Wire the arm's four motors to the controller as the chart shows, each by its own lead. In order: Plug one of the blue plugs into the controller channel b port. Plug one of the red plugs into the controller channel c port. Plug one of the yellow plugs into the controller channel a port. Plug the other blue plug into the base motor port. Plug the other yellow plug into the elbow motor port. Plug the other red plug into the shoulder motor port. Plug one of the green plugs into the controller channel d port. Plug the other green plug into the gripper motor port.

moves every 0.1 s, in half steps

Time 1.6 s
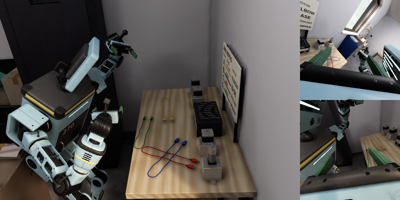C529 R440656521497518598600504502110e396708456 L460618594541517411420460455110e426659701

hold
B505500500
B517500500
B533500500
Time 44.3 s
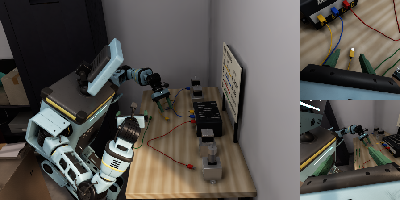C529 R469656509497518598600505502110e426708444 L510721611533581451416500445060e440683694

L492514486500506500500
L495508493500504500500
L499504496
L500502498
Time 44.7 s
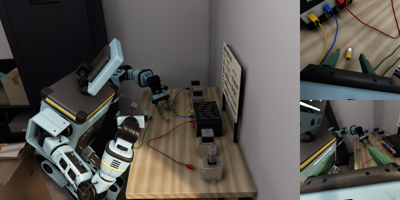C529 R469656509497518598600505502110e426708444 L509723609531581450415500448060e441683694

hold
hold
L500512498500500500474e500508500
L501524496
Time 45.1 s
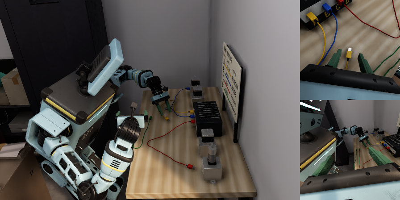C529 R469656509497518598600505502110e426708444 L509725608531581450415500448044e442683694

L503534496500498500500
L503538496
L500534498
L500524500
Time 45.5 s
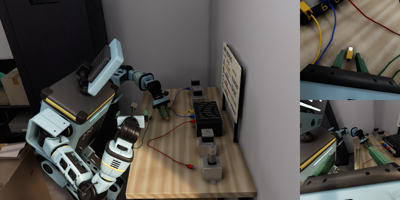C529 R469656509497518598600505502110e426708444 L509732608531581450415500447034e443683694

L500512502
L500504500
hold
L500500500500500500466
hold
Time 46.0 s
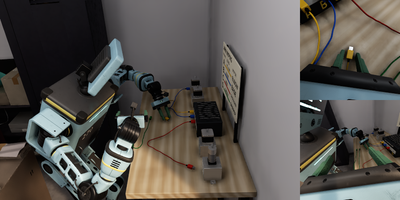C529 R469656509497518598600505502110e426708444 L509733608531581450415500447033e443683694

hold
hold
hold
hold
L498488498500496500500
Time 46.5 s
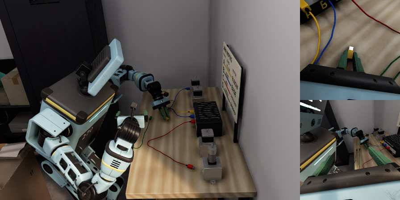C529 R469656509497518598600505502110e426708444 L509733608531581450415500447017e442683694

L498472498500492500500
L499452494500488500500
L503438484500482500500
L520440455500474500500
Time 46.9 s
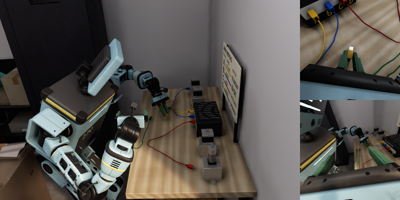C529 R469656509497518598600504502110e426708444 L509723606536581453420500439017e444682693

L540450424500468500500
L539468395500466500500
L525484381498466500500
L507492377498468500500e639444390
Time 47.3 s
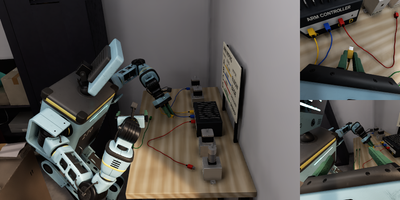C529 R469656509497518598600505502110e426708444 L516716586546581463437500422017e472668680

L500494382498468500500e624452373
L508498386498466500500e610462361
L524498386498466500500e591468352
L532502386498468500500e570476344
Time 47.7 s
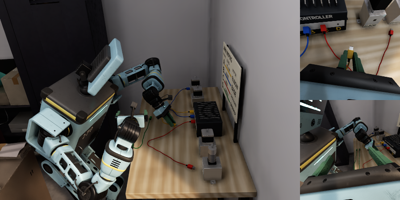C529 R469656509497518598600504502110e426708444 L519715561554581476459500409017e496659649

L534504386500468500500e552484345
L536502389500468500500e535492350
L537502393498470500500
L536512409498472500500
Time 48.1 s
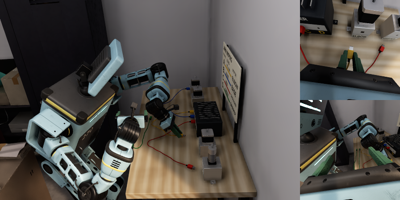C529 R469656509497518598600505502110e426708444 L527716536558581489482500402017e503657617

L539514428500476500500
L540522456500484500500
L536522478500490500500
L527518495
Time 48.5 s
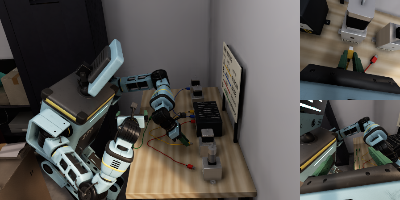C529 R469656509497518598600505502110e426708444 L535720525559581498496500400017e503661601

L518512499498498500500
L510508502
L506504501
hold
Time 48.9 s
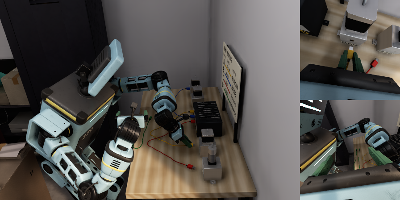C529 R469656509497518598600504502110e426708444 L538722525559581498497499400017e504662601

hold
hold
L512502502502500500500
L522502504
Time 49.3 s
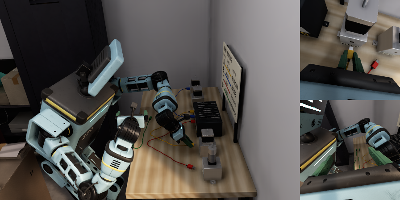C529 R469656509497518598600504502110e426708444 L539722525559581498497500400017e504663601

L522502502500502498500
L520500501
L518500501
L516500499
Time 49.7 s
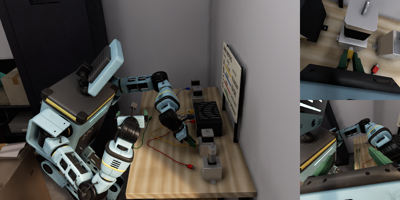C529 R469656509497518598600504502110e426708444 L543722525559580498496500400017e504663601

L516500499
L520502500500500498500e499496496
L520502500
L524502500
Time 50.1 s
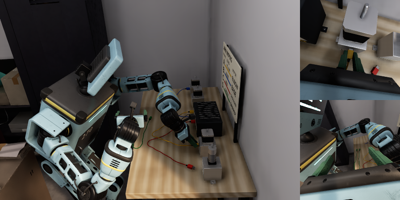C529 R469656509497518598600504502110e426708444 L545722525559581498496501400017e503663600

L524502500499498494500
hold
L516502501499500494500
hold
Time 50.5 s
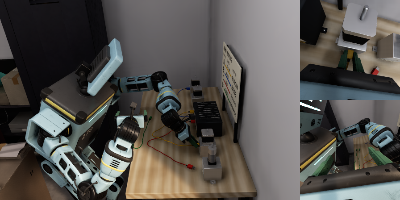C529 R469656509497518598600504502110e426708444 L546722525560580498496501400017e503663600

hold
L508500501498500498500
L500498500500500500500
L498498500
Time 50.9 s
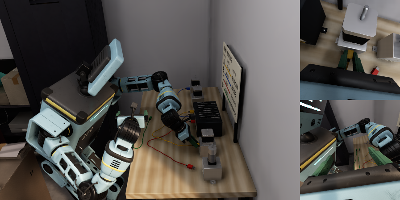C529 R469656509497518598600505502110e426708444 L546722525560580498496501400017e504663600

L496498499500500498517
hold
L498500502500500500500
hold
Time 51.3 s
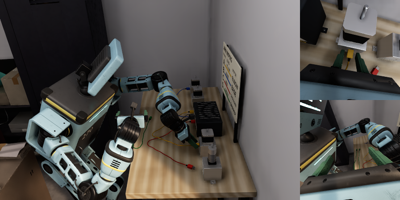C529 R469656509497518598600504502110e426708444 L545722525560580498496501400034e503663600

L500500500
hold
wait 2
L492490501500504500500
L482478497500508500526
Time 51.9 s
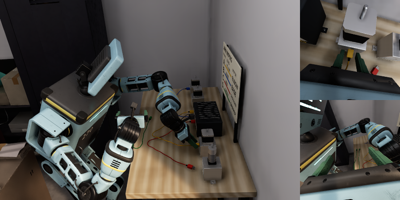C529 R469656509497518598600505502110e426708444 L545721525560580497495501400034e503662601

L474464487500514502500
L466460474500522502500
L471472448500536502500
L477490425501546504500
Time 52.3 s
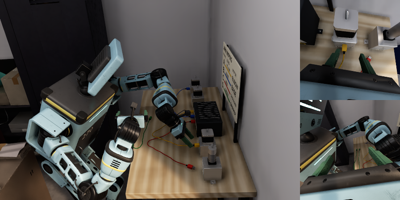C529 R469656509497518598600504502110e426708444 L538714519558580487477500403060e503659602

L482514418501548504500e498508467
L485526424499544504500
L486532441500530502500
L485530457500516502500
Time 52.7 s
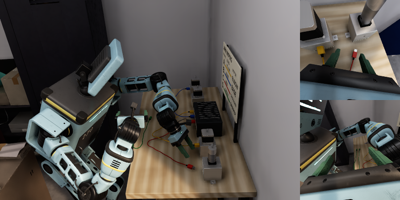C529 R469656509497518598600505502110e426708444 L535718503549582471449500414060e502662594

L488524474500508500500
L493516484500504500500
L497510491
L499506496
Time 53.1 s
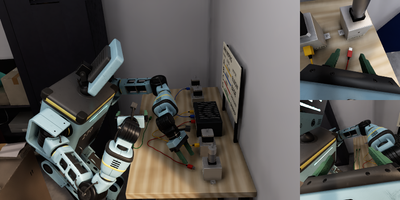C529 R469656509497518598600505502110e426708444 L533722499547583469445500416060e502665591

hold
hold
L500500500
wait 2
L502512498500502500474
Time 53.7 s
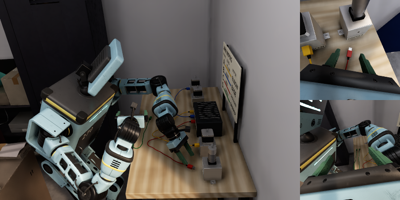C529 R469656509497518598600504502110e426708444 L533723498548582469445500416059e502665591

L503524496
L503534496
L503538496
L503532496
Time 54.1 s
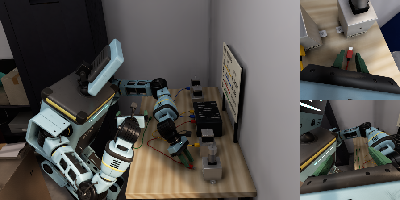C529 R469656509497518598600505502110e426708444 L533730498547583469445500417034e502669590

L502524498
L500512500
hold
L500500500
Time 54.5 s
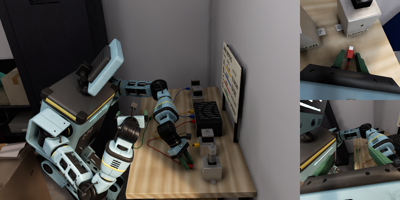C529 R469656509497518598600505502110e426708444 L533732498547582469445500417034e501671589

L500500500500500500466
hold
hold
hold
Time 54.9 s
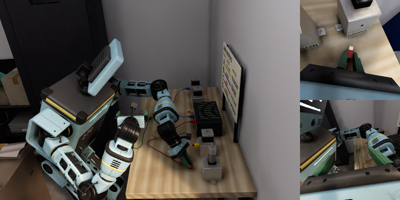C529 R469656509497518598600505502110e426708444 L533732498547582469445500417017e501671589

hold
hold
L498488502500498500500
L493472505
L488450510500496500500
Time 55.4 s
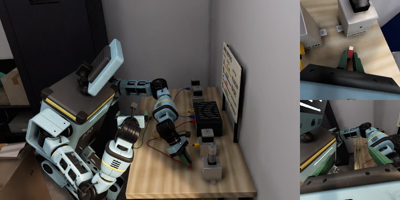C529 R469656509497518598600505502110e426708444 L532728498548582469446500416017e502669590

L484436524500492500500e502458523
L481442560500490500500e507454552
L481458594500488500500e511460585
L486476617500488502500e508474603
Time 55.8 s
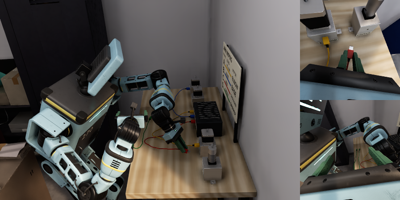C529 R469656509497518598600505502110e426708444 L528717513550582472452500412017e503660601

L488490626502488502500e503486608
L489496630502488500500e496492615
L489498632502488500500e487496618
L489496630502488500500e479498620
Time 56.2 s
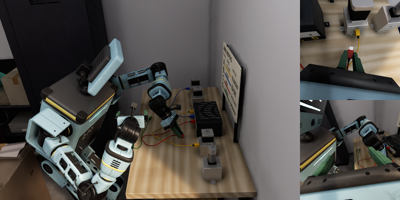C529 R469656509497518598600504502110e426708444 L526715541552582477460500408017e503658626

L489498630502488500500e469504616
L491500632502488500500e459508621
L495500633500488502500e447516619
L501498632500488500500e435518618
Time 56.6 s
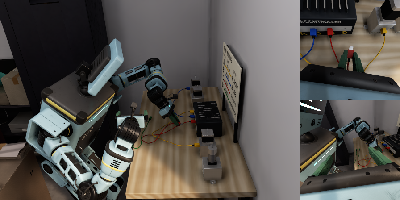C529 R469656509497518598600504502110e426708444 L525715570554582481468499405017e494660652

L503500633502488500500e425524615
L505502631502488500500e417532605
L512502630502488500500e410536596
L514506630502488500500e404542585
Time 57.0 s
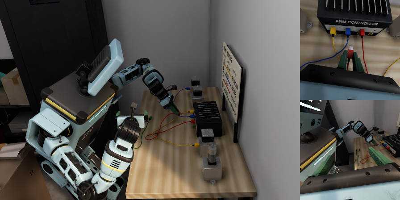C529 R469656509497518598600505502110e426708444 L527715598555582487477500403017e476667676

L516502631500488500500
L518502629500488500500
L518504629500488500500
L518502627500488500500e415534532
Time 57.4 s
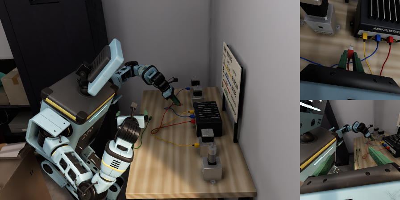C529 R469656509497518598600504502110e426708444 L531716626556582491485500401017e455675690

L519504623502488500500e426532526
L523508610502490500500e447524515
L529514588500490500500
L537518557500492500500
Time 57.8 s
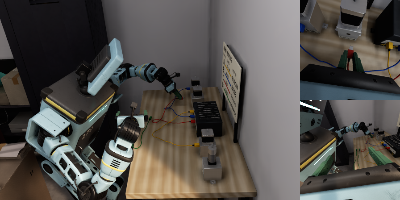C529 R469656509497518598600504502110e426708444 L536718648556583496493499400017e443680694

L538522529502494500500
L531518509
L520512501
L512506500
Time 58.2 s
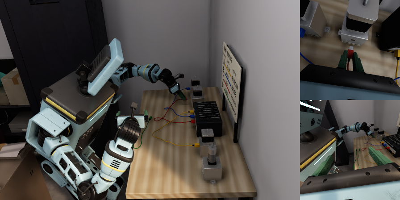C529 R469656509497518598600505502110e426708444 L542722650556583497495500400017e447678693

L506502499
L502502498
hold
hold
hold
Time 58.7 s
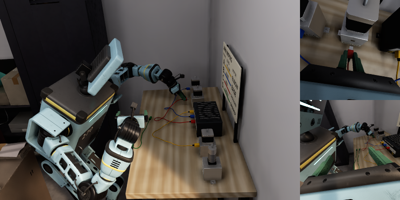C529 R469656509497518598600505502110e426708444 L543722650556583497495500400017e448678692

L511498498498498500500
L519500495498496498500
L521500496
L519500497
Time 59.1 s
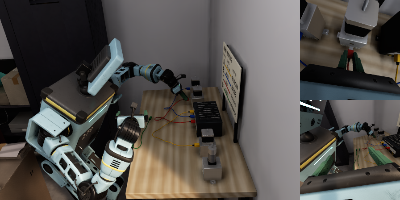C529 R469656509497518598600505502110e426708444 L546722649557582498497500400017e450677692

L516500499
L516500501
L516500499498500498500
L518500499
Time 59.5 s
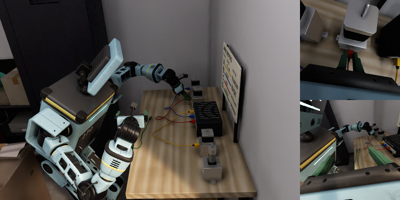C529 R469656509497518598600504502110e426708444 L549722649557582498497499400017e453676691

L518500499
L522500500501500496500
L520500500501500494500
L514500498501500494500
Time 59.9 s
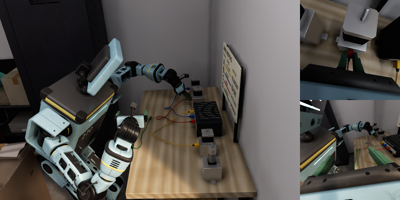C529 R469656509497518598600504502110e426708444 L551722649557582498497500400017e454675690

hold
L514500498499500494500
hold
hold
L506500499500500498500
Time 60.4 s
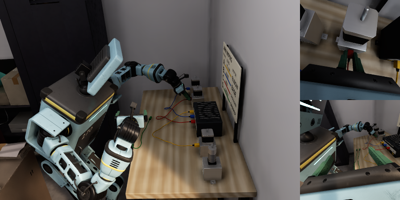C529 R469656509497518598600504502110e426708444 L551722649558582498497500400017e454675690

L500500500500500500500
L498500500
L498500500500500500517
L498500500
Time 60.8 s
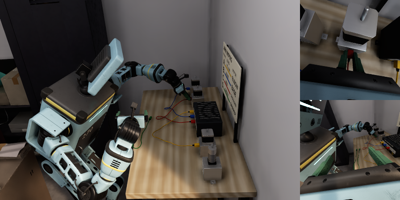C529 R469656509497518598600505502110e426708444 L551722649557582498497500400021e454676690

hold
hold
hold
hold
L490488500
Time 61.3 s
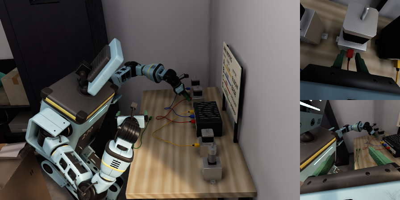C529 R469656509497518598600505502110e426708444 L550722649557582498497500400034e454676690

L480474497
L473458481500504498500
L470448460500508498500
L477446425500514500500
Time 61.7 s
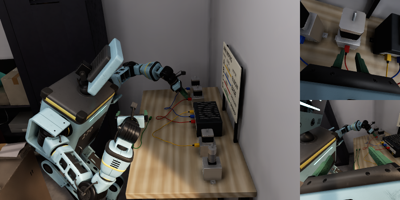C529 R469656509497518598600504502110e426708444 L545714645558581496494500400034e451676691

L484450394500522500500
L489452376500526498500
L488454372498526498500
L486456374498526498500
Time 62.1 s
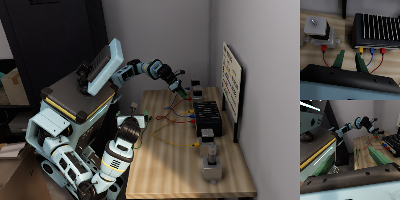C529 R469656509497518598600505502110e426708444 L542703620558580486476500403034e462671686

Re500500498 L482456373498526500500e566462457
L480456373500526500500e566454451
L479454375498524498500e563452444
L477460376498522498500e559456441
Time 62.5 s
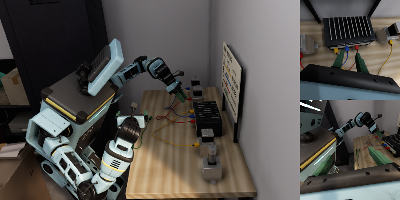C529 R469656509497518598600505502110e426708444 L537693592555580475458500409034e476661675

L474462384498522498500e554456434
L477466401498520498500
L482472420498516500500
L487482445500510500500
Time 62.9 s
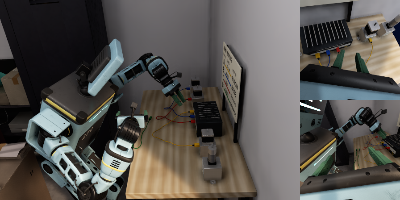C529 R469656509497518598600505502110e426708444 L532686570552579467446500416034e486653662

L492490464500506500500
L497496483498504500500
L499498496
hold
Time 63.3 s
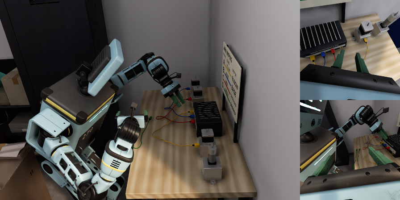C529 R469656509497518598600505502110e426708444 L531684566551579465443500418034e488652659

hold
B500500501
B499503510
B498508526
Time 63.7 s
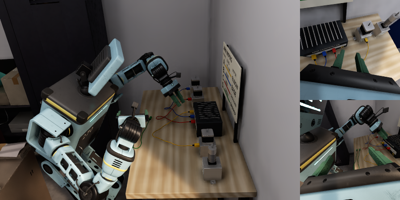C529 R470656511495518598600504504110e427708445 L531684569551579466445500416034e487652661

B496513544
B495516556
B495517562
B495517560
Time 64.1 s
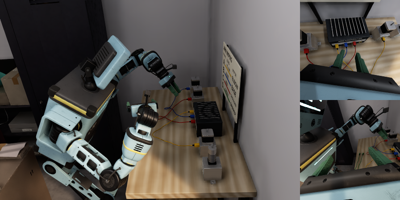C529 R478656535478518596598505521110e446708460 L528684603556579475460500408034e471652683

B496515552
B497511538
B499505520
hold
